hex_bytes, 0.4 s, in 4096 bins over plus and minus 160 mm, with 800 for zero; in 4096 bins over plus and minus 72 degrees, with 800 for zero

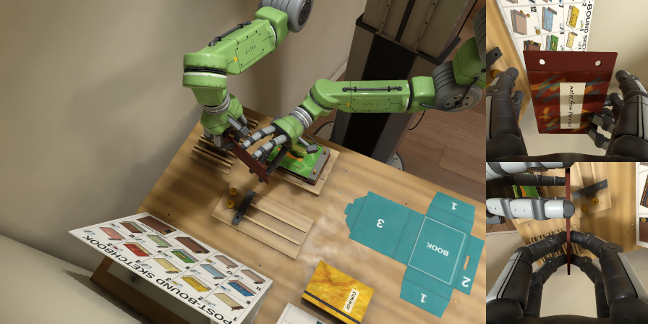R -105 773 463, 5 100 4, -72 7 -69, 0, tips 18 -4 145, 18 8 145, -18 8 145, -18 -5 145. L -47 823 415, -73 8 -68, -6 -100 -6, 126, tips 18 74 147, 18 -74 147, -18 -74 146, -18 74 146. Base. Camera 1014, -8 89 45, 100 9 0

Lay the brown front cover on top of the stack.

800800800800800800FFF8067F28018008027F48007FF7F38007F380D8058058118008008000898007BB80080083F7FF8008458008007AC801800800800
